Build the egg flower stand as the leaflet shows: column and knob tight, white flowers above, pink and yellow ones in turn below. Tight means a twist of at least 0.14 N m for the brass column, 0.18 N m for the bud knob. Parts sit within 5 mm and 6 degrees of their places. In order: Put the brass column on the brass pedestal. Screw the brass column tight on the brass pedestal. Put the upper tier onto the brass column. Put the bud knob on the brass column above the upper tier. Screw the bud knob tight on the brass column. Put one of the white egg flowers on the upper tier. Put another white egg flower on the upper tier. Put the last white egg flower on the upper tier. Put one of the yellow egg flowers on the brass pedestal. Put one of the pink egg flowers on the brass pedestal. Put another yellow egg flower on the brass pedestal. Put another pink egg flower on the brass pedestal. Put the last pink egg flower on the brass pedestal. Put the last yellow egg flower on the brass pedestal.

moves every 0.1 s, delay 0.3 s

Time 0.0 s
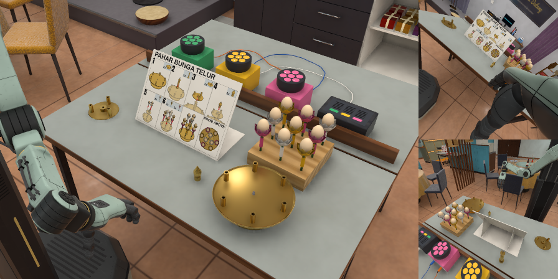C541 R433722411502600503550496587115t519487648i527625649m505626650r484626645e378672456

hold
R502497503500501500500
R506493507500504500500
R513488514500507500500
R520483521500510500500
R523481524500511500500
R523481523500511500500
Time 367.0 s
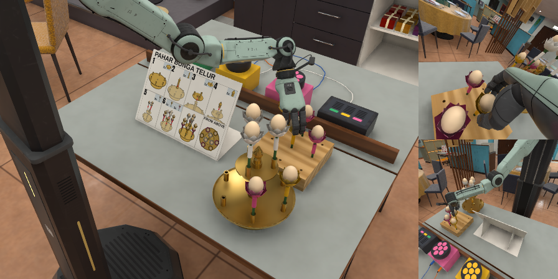C541 R574724527514599496505495400053t519519649i530591650m508590650r487548578e481652530

Rr500500497
Rr500501497
hold
Rr500501497
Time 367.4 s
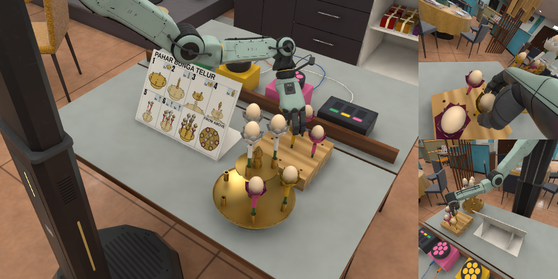C541 R574724527514599496505495400051t519520649i531591650m508590650r487548574e481652530

hold
R499499500r500501497
R499496500
R499493500
R500489500r500502499
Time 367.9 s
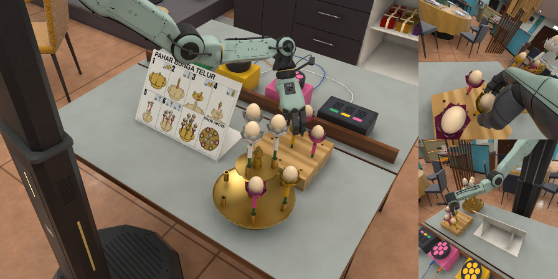C541 R574724527514599496505495400051t519520649i531591650m508590650r487549570e481652530

R500487500
R499485500
R498486500
R499487499
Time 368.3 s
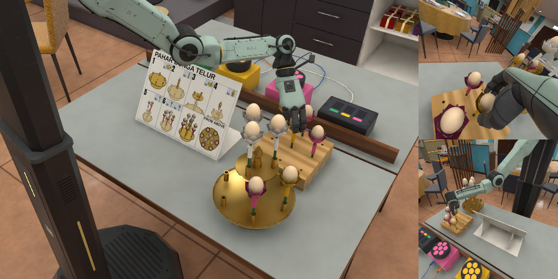C541 R574721527514599496505496400051t519520649i531591650m508590650r487551568e480653530

R500487499
R500485500
R500483501t502516497
R498478500
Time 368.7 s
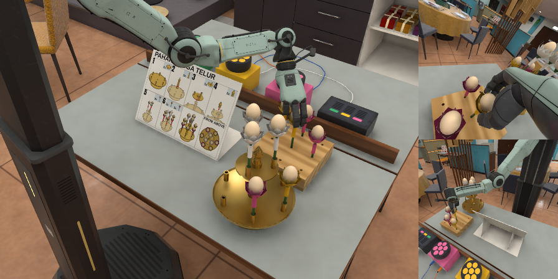C541 R574715527514599496506496400051t519520649i531591650m508590650r487552567e479654529

R495473499
R488476497500496500500
R480483496500491500500
R474490496500490500500
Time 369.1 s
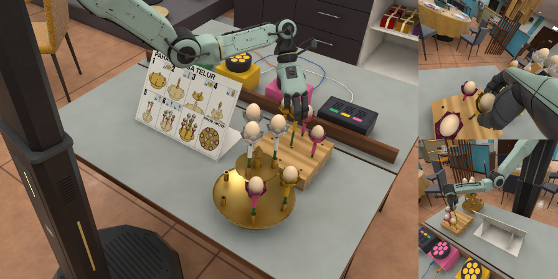C541 R574707527514599496506496400051t519520648i531591650m508590650r487552567e478655529

R471493496500491501500
R470495496499492501500
R470497495499493500500
R471498495500493500500
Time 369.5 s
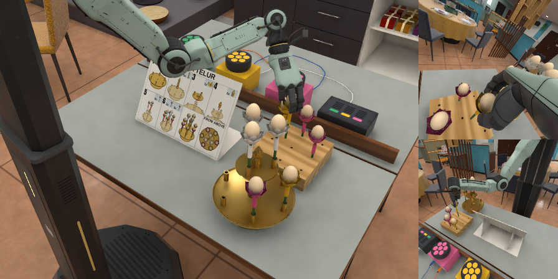C541 R566699526515599498516496401051t520520648i531591650m508590650r487552567e469663526

R471498494500493501500
R470498494500494501500
R470499494500494500500
R470498493500493500500
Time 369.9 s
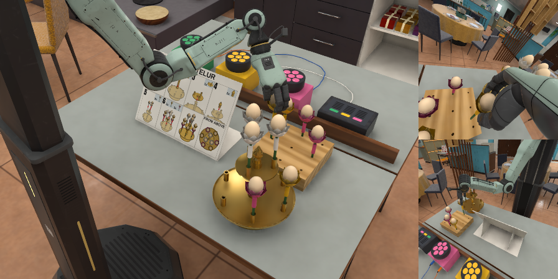C541 R552697524515599500527495404051t520520648i531591650m508590650r487552567e456672522

R470497492500493501500
R472498489500494501500
R474500487500494501500
R473501486500494500500
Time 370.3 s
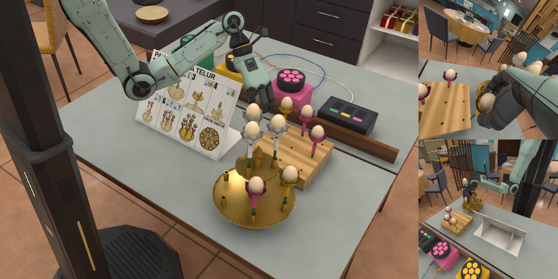C541 R539696521515599501537495407051t520520648i531591650m508590650r487552567e443678518

R472501485500496500500
R472500485499497500500
R472500485499497500500
R473500484500496501500
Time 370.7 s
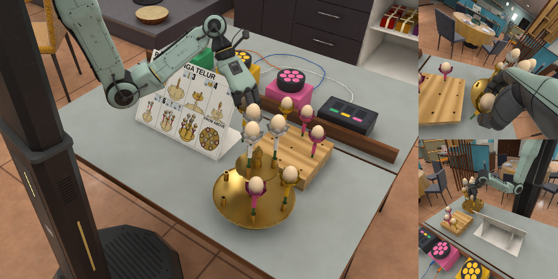C541 R527696516514599503546496411051t520520648i531591650m508590650r487552567e430681513

R475500482500496501500
R478501479500497500500
R479501477500497500500
R481500476
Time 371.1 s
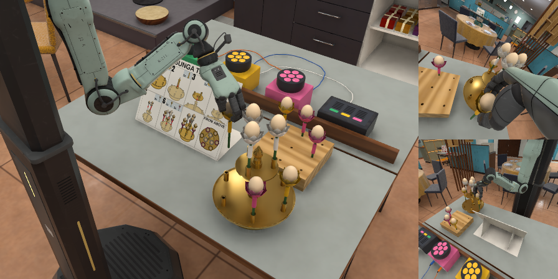C541 R514696509514599503551496414051t520520648i531591650m508590650r487552567e416683508

R483499475499501500500
R486499474499504500500
R489499474500506500500
R490500473500506500500
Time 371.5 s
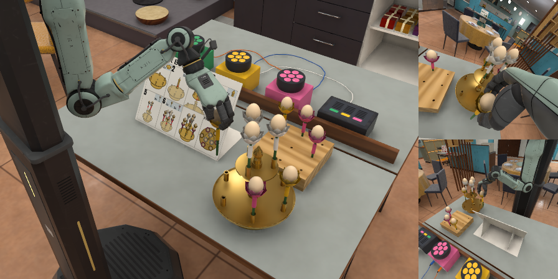C541 R505696500514599504555496416051t520520648i531591650m508589650r487552567e404683505

R491500471499506500500
R492501469499506501500
R495502469499507501500
R499502469499508500500
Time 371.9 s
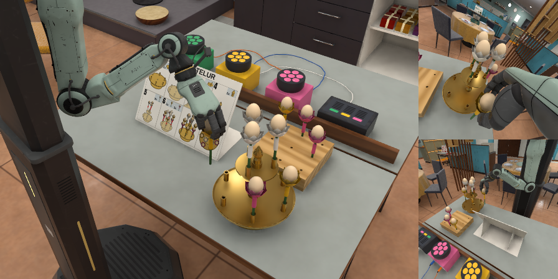C541 R500696488514599504549496413051t520520648i531591650m508589650r487552567e399682506

R503501469499509500500
R509501470499509500500
R515502473499509500500
R520504477499509500500
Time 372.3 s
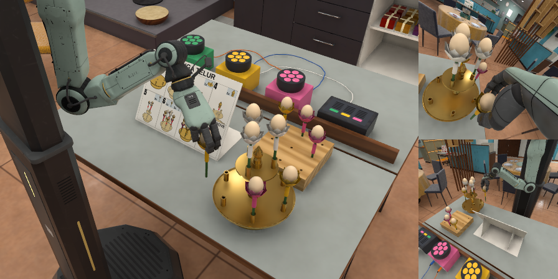C541 R497697474514599502540496408051t520520648i531591650m508589650r487552567e400683508

R523505481499508500500
R520504488499506500500
R515503495500504500500
R507501498
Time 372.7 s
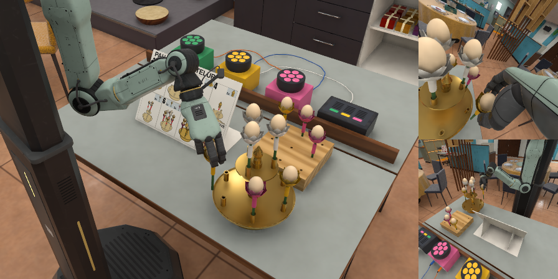C541 R503698462514599500527496404051t520520648i531591650m508589650r487552567e410683507

hold
R500499500499500499500
hold
hold
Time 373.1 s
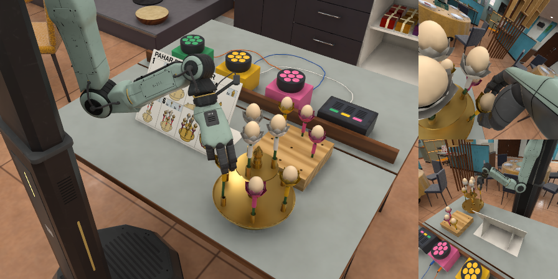C541 R510699458514599499520496402051t520520648i531591650m508589650r487552567e418683505

hold
hold
R499501501t502515498i498490498
R498501501500500499500
R498502500
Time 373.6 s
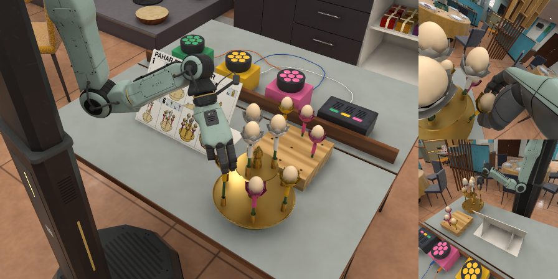C541 R510699458515599498520495402051t520520648i531591650m508589650r487552567e417683505

R498502500500500499500
R499501500500500499500
R500501500
R500502500
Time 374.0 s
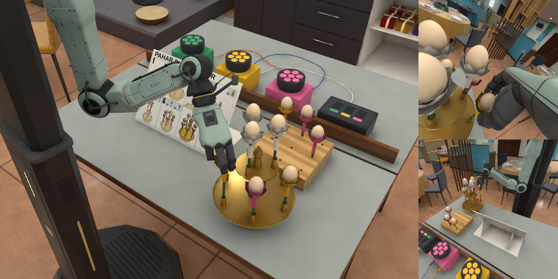C541 R509700459515599498520495402050t520520648i530590650m508589649r487552567e416683505

R500503500
R500503501
R500503501
R500503500
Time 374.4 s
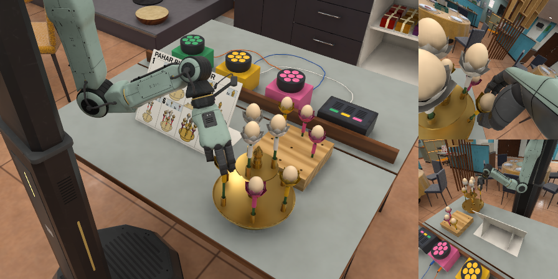C541 R509701459516599498520495402050t520520648i530590650m508589649r487552567e415683506

R500503499
R500502500
R500501500
hold
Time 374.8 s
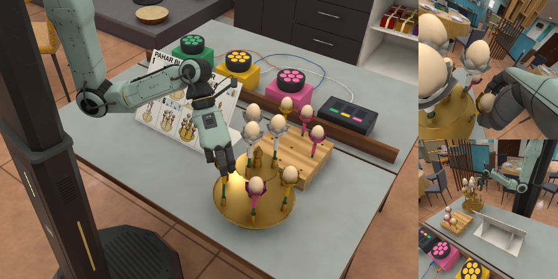C541 R509702459516599498520495402050t520520648i530590650m508589649r487552567e415683506

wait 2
R500501500
R501502500t500516498
R500503500
R500504500
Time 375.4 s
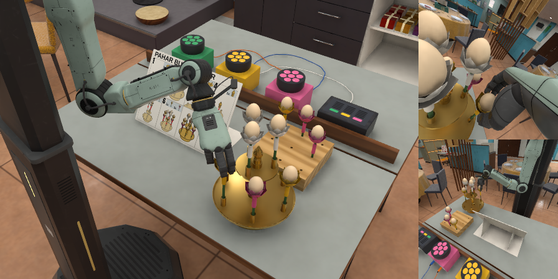C541 R510703459516599498520495402050t520520648i530590650m508589649r487552567e414683506

R499505500
R499506501
R499506501
R500506500
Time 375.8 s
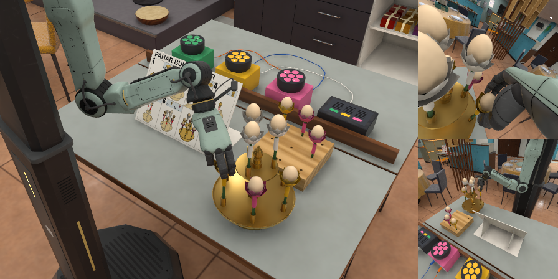C541 R510705459516599498520495402051t519520648i530590650m508589649r487552567e414683506

R500505500
R500504499
R500503499
hold
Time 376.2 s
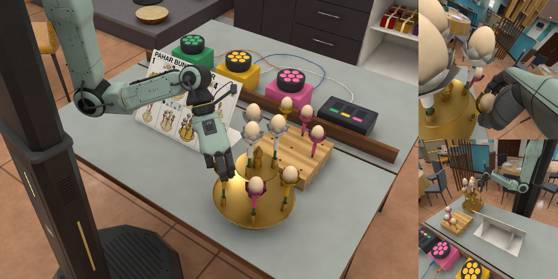C541 R509707459516599498520495402051t519520648i530590650m508589649r487552567e413683506

R500501500
R500500500
hold
hold
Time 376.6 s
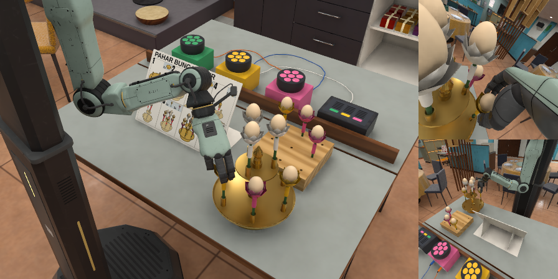C541 R509709458516599498520495402051t519520648i530590650m508589649r487552567e412683506

hold
Rt501508499i500495499m500497499
Rt500499500i500499500m500499500
Ri500501500m500501500
hold
Rt500501500i500501500m500502500
Rt500499500i500501500
Rt500496500i500506500m500506500r500500501
Rt501494500i500508500m500507500r500498505
Rr500499506
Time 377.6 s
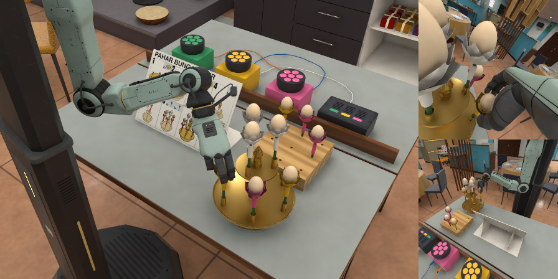C541 R509709458516599498520495402054t519517648i531592650m508591650r487552567e412683506

Rt501499500i500502500m500503500r500499506
Rt500501500r500499506
Rr500498505
Rr500498505
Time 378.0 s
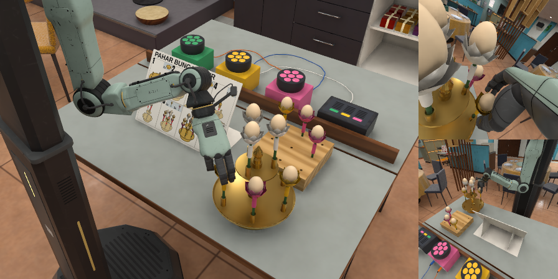C541 R509709458516599498520495402066t519513649i531599650m508597650r487551571e412683506

hold
hold
hold
hold
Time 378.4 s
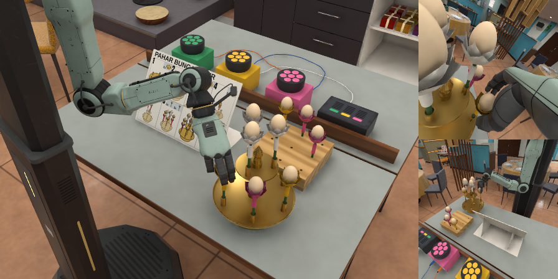C541 R509709458516599498520495402066t519513648i531599650m508598650r487549578e412683506

hold
R499491500
R497480499
R491470501500497500500
R484466505500494500500
R478475513501491500500
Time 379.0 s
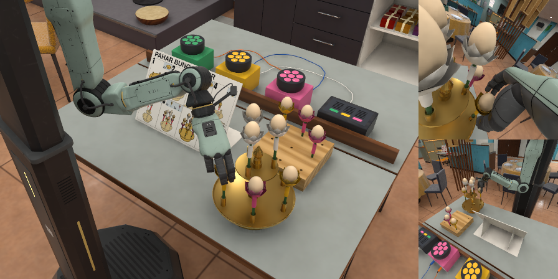C541 R509707458516599498520495402066t519513648i531599650m508598650r487548580e412683506

R475487522501488500500
R477496531501486500500
R482499538501486499500
R491501541501487499500
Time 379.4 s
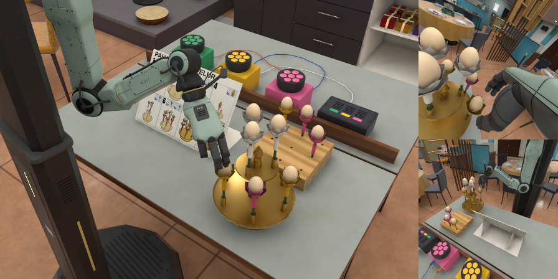C541 R503695461517599500528495404066t519513649i531599650m508598650r487548580e410683507

R500502542501488500500
R506502542501488500500
R510502541501489499500
R513502540502490499500
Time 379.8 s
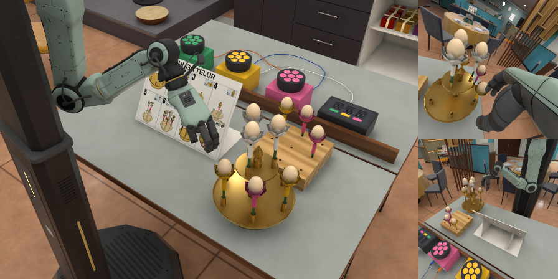C541 R495693477518598504547495412066t519513648i531599650m508598650r487548580e395682509

R517501539502492499500
R523500536502495500500
R529500533501497500500
R535500529
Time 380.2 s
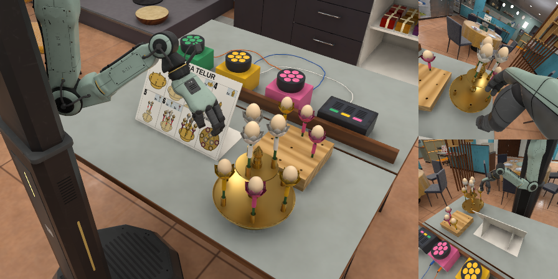C541 R499694495517598507561495421066t519513648i531599650m508598650r487548580e393682505

R536500526501499499500
R536500523502498499500
R536500521
R538500518
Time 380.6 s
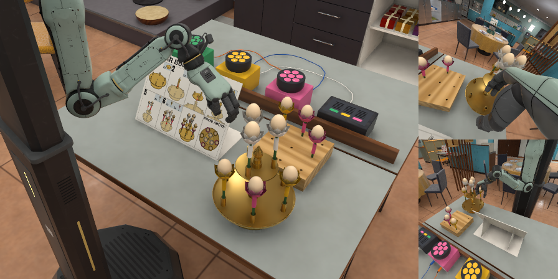C541 R511694509518598508565495424066t519513648i531599650m508598650r487548580e407683505

R541500515
R543500509501501499500
R544501503
R542503498500502499500
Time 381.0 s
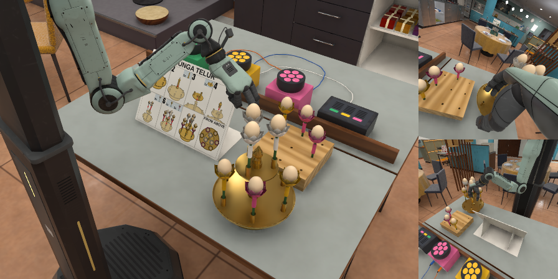C541 R527694518518598510566496425066t519513648i531599650m508598650r487548580e423682510

R541504495500502499500
R541506493501502499500
R542507492501502498500
R541507492500502498500
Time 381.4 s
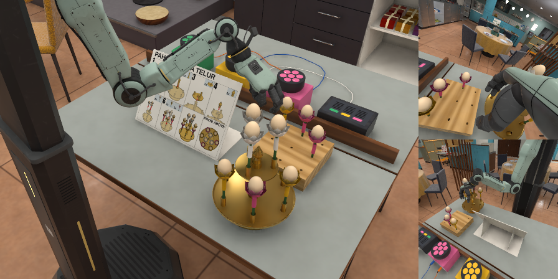C541 R546695520518598510564496424066t519513648i531599650m508598650r487548580e440679514

R540507492500502499500
R540509493500502499500
R540511494500503498500
R537517496500503498500
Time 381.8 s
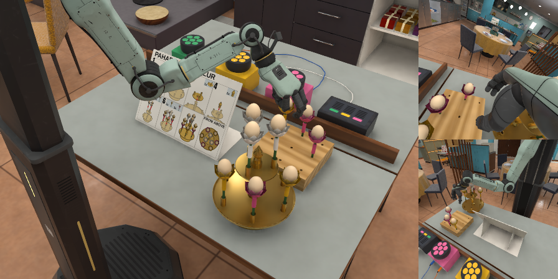C541 R564698517519598510562496422066t519513648i531599650m508598650r487548580e454674515

R533522499500503499500
R524523500500503499500
R514521499
R505520499
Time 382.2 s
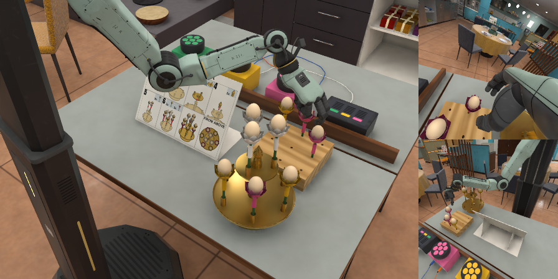C541 R582703515520598510559496420066t519513649i531599650m508598650r487548580e468666516

R500519500500501499500
R499517499
R500516499
R500515499
